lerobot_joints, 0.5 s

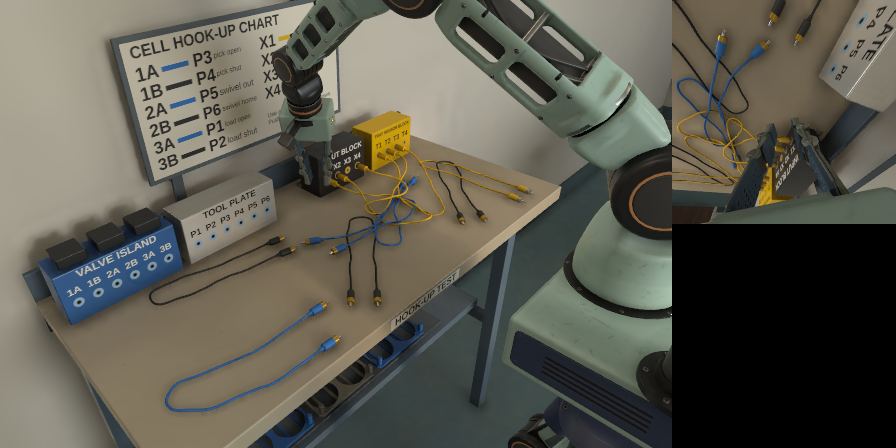R joints -26 48 -31 84 11 42 52, 650 -19 105, 19 -26 -95, 81 59 0, 28. Torso joints 413. Base. Camera -90 613 620, 61 -56 -55, -69 -72 -4
{"j1.pos": -25.6, "j2.pos": 48.3, "j3.pos": -31.4, "j4.pos": 84.5, "j5.pos": 10.6, "j6.pos": 42.4, "j7.pos": 52.4, "grip.pos": 20, "t1.pos": 412.8, "forward.pos": 0.0, "left.pos": 0.0, "turn_left.pos": 0.0}

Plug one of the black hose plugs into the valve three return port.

{"j1.pos": -35.5, "j2.pos": 61.8, "j3.pos": -40.1, "j4.pos": 63.3, "j5.pos": 16.6, "j6.pos": 67.6, "j7.pos": 94.2, "grip.pos": 20, "t1.pos": 412.8, "forward.pos": 0.0, "left.pos": 0.0, "turn_left.pos": 0.0}
